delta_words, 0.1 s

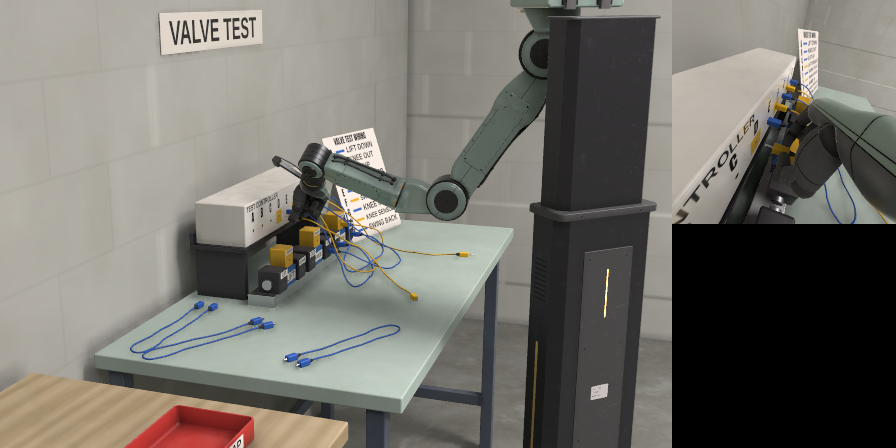R -112 582 2362, -38 91 19, 37 -4 93, 2, tips 22 41 129, 24 68 132, 8 55 75, -13 52 67. Base. Camera 748, 0 24 97, 100 1 0

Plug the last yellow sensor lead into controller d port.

R right 0 tipnear 1 close 2t502510496i502490494m500500500r500500500 B500500500
